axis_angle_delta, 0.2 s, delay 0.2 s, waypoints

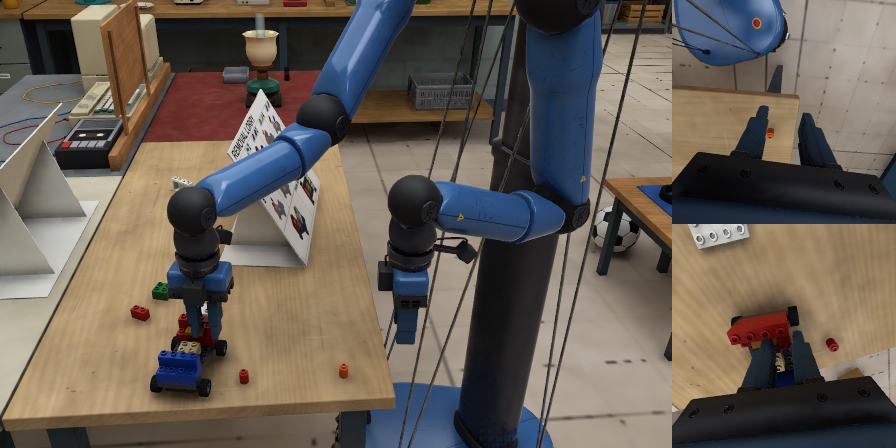R 576 70 70, 0 1 -100, -88 48 0, 23. L 293 243 117, 0 0 -100, 39 92 0, 38. Base. Camera 691 916 737, -33 -81 -49, -93 38 1

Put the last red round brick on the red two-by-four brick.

right position: 0.0 0.0 0.6; rotation: -0.16 -0.77 0.62 0.2; gripper: 2.3
left position: -0.1 0.0 0.0; rotation: 0.30 0.08 -0.95 0.3
base: 0.0 0.0 -0.1
